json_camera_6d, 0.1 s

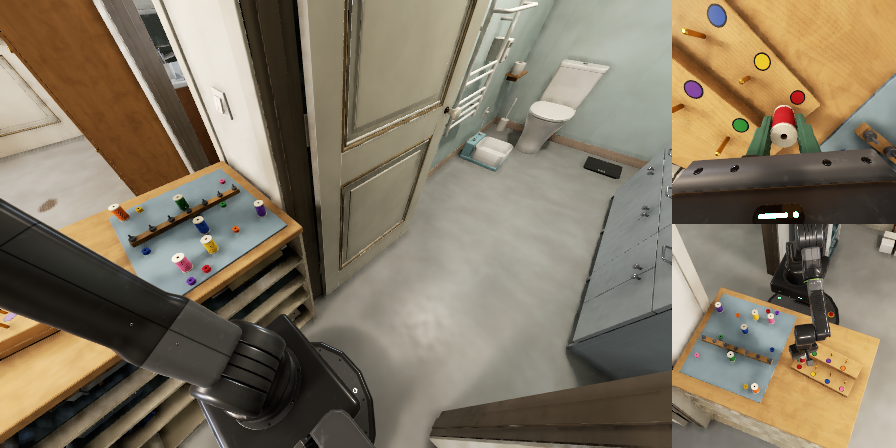R -675 121 573, 0 66 75, 5 -75 66, 29. Base. Head -45 48. Camera 576, 0 -67 -74
{"arm": {"position": [-0.675, 0.121, 0.573], "rotation": [-0.999, -0.035, 0.031, 0.047, -0.749, 0.661], "gripper": 0.029}, "base": [0.000, 0.000, 0.000], "head": [-0.787, 0.839]}

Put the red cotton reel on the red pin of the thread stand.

{"arm": {"position": [-0.674, 0.127, 0.579], "rotation": [-0.999, -0.035, 0.032, 0.047, -0.748, 0.662], "gripper": 0.019}, "base": [0.000, 0.000, 0.000], "head": [-0.787, 0.839]}
